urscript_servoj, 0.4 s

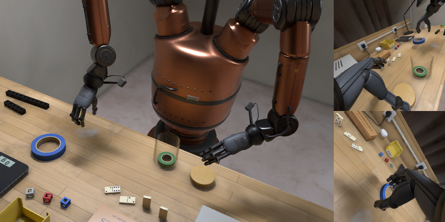R joints 12 52 0 116 25 -29 -45, 492 -206 896, -5 -5 -100, 100 -1 -5, 54, tips 13 2 104, 17 69 105, 3 67 105, -10 68 102. L joints 12 57 -31 109 -90 -60 53, 419 218 907, -15 -52 -84, -91 41 -10, 81, tips 13 22 96, 18 -101 97, 3 -101 98, -11 -102 95. Torso joints 233. Camera 1144 315 1562, -75 -28 -60, -42 90 11
servoj([0.2045, 0.9046, -0.0020, 2.0219, 0.4427, -0.5091, -0.7865]) # right
rq_move(84) # right
set_thumb([0.013, 0.002, 0.104]) # right
set_index([0.017, 0.069, 0.105]) # right
set_middle([0.003, 0.067, 0.105]) # right
set_ring([-0.010, 0.068, 0.102]) # right
servoj([0.2172, 0.9923, -0.5353, 1.9060, -1.5668, -1.0394, 0.9203]) # left
rq_move(0) # left
set_thumb([0.013, 0.022, 0.096]) # left
set_index([0.018, -0.101, 0.097]) # left
set_middle([0.003, -0.101, 0.098]) # left
set_ring([-0.011, -0.102, 0.095]) # left
set_torso([0.233])

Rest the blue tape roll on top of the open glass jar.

servoj([0.3699, 0.9746, 0.0295, 1.8976, 0.3072, -0.4802, -0.7256]) # right
rq_move(126) # right
set_thumb([0.013, 0.013, 0.105]) # right
set_index([0.017, 0.065, 0.106]) # right
set_middle([0.003, 0.065, 0.105]) # right
set_ring([-0.010, 0.065, 0.102]) # right
servoj([0.1237, 0.8862, -0.6018, 1.9922, -1.5662, -0.9045, 0.7153]) # left
set_thumb([0.013, 0.023, 0.096]) # left
